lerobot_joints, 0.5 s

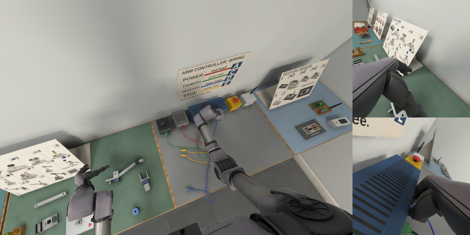R joints 14 3 70 -37 -81 94, 489 -409 851, 6 -4 -100, 3 -100 5, 11, tips 14 33 124, 21 58 126, 5 59 125, -12 43 56, -28 40 51. L joints -28 19 132 -13 -70 103, 364 369 992, 54 -29 -79, -28 -95 15, 96, tips 15 12 123, 26 -105 124, 5 -106 125, -16 -106 122, -40 -102 103. Torso joints 565. Base. Head -18 65. Camera 216 -19 1655, 40 -13 -91, -31 -95 0
{"right_j1.pos": 14.4, "right_j2.pos": 3.1, "right_j3.pos": 69.8, "right_j4.pos": -36.9, "right_j5.pos": -80.8, "right_j6.pos": 93.8, "right_grip.pos": 11, "right_thumb_x.pos": 13.9, "right_thumb_y.pos": 32.5, "right_thumb_z.pos": 124.4, "right_index_x.pos": 21.4, "right_index_y.pos": 57.9, "right_index_z.pos": 125.6, "right_middle_x.pos": 5.0, "right_middle_y.pos": 58.5, "right_middle_z.pos": 125.2, "right_ring_x.pos": -11.8, "right_ring_y.pos": 43.0, "right_ring_z.pos": 56.1, "right_little_x.pos": -27.8, "right_little_y.pos": 40.2, "right_little_z.pos": 50.9, "left_j1.pos": -28.1, "left_j2.pos": 18.9, "left_j3.pos": 132.3, "left_j4.pos": -12.9, "left_j5.pos": -69.8, "left_j6.pos": 103.4, "left_grip.pos": 100, "left_thumb_x.pos": 15.0, "left_thumb_y.pos": 12.0, "left_thumb_z.pos": 123.1, "left_index_x.pos": 25.9, "left_index_y.pos": -105.4, "left_index_z.pos": 124.4, "left_middle_x.pos": 5.0, "left_middle_y.pos": -106.2, "left_middle_z.pos": 125.3, "left_ring_x.pos": -16.1, "left_ring_y.pos": -106.3, "left_ring_z.pos": 121.7, "left_little_x.pos": -39.7, "left_little_y.pos": -102.0, "left_little_z.pos": 103.2, "t1.pos": 565.1, "forward.pos": 0.0, "left.pos": 0.0, "turn_left.pos": 0.0, "pan.pos": -18.0, "tilt.pos": 65.0}

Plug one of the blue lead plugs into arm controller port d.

{"right_j1.pos": 14.3, "right_j2.pos": 3.1, "right_j3.pos": 69.8, "right_j4.pos": -36.9, "right_j5.pos": -80.9, "right_j6.pos": 93.9, "right_grip.pos": 1, "right_thumb_x.pos": 13.7, "right_thumb_y.pos": 37.2, "right_thumb_z.pos": 122.8, "right_index_x.pos": 21.4, "right_index_y.pos": 55.9, "right_index_z.pos": 124.7, "right_middle_x.pos": 5.0, "right_middle_y.pos": 56.3, "right_middle_z.pos": 123.9, "right_ring_x.pos": -11.6, "right_ring_y.pos": 42.6, "right_ring_z.pos": 56.1, "right_little_x.pos": -27.6, "right_little_y.pos": 40.3, "right_little_z.pos": 50.9, "left_j1.pos": -28.0, "left_j2.pos": 18.9, "left_j3.pos": 132.3, "left_j4.pos": -12.8, "left_j5.pos": -69.9, "left_j6.pos": 103.4, "left_grip.pos": 100, "left_thumb_x.pos": 15.0, "left_thumb_y.pos": 11.9, "left_thumb_z.pos": 123.1, "left_index_x.pos": 25.9, "left_index_y.pos": -105.4, "left_index_z.pos": 124.4, "left_middle_x.pos": 5.0, "left_middle_y.pos": -106.2, "left_middle_z.pos": 125.3, "left_ring_x.pos": -16.1, "left_ring_y.pos": -106.3, "left_ring_z.pos": 121.7, "left_little_x.pos": -39.7, "left_little_y.pos": -102.0, "left_little_z.pos": 103.2, "t1.pos": 565.1, "forward.pos": 0.1, "left.pos": -0.1, "turn_left.pos": 0.0, "pan.pos": -18.0, "tilt.pos": 65.0}
